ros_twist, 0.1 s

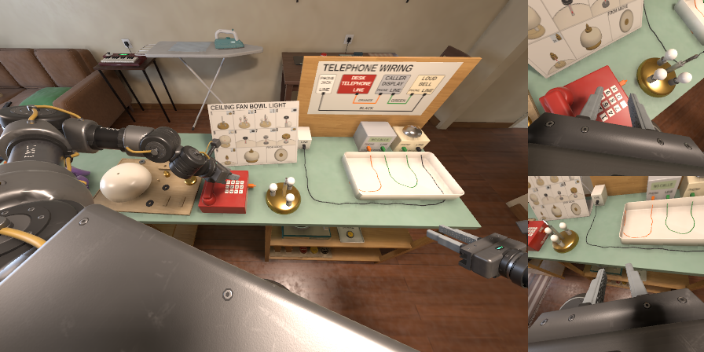R 450 -351 230, 59 50 -64, 64 -77 0, 35. L 465 302 161, 56 -26 -79, -38 -93 4, 45. Base. Head 22 53. Camera 119 28 702, 56 23 -80, 37 -93 0

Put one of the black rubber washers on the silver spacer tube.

right_twist: {linear: {x: 0.000, y: 0.000, z: 0.000}, angular: {x: 0.00, y: 0.00, z: 0.00}}
right_gripper: {position: 0.035}
left_twist: {linear: {x: -0.066, y: 0.268, z: 0.008}, angular: {x: 0.15, y: 0.03, z: 0.99}}
left_gripper: {position: 0.045}
cmd_vel: {linear: {x: 0.000, y: 0.000}, angular: {z: 0.00}}
head: {pan: 0.00, tilt: 0.00}
